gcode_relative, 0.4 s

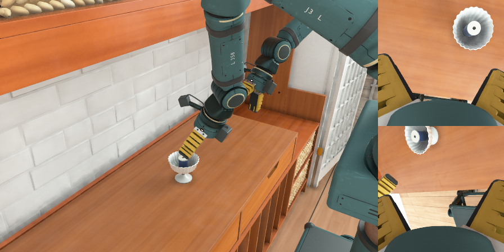R 502 -131 231, 24 48 -84, -16 -84 -52, 87. L 533 92 194, 43 2 -90, 3 -100 0, 87. Camera 133 750 664, 48 -74 -47, -84 -55 1

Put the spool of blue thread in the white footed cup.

M2
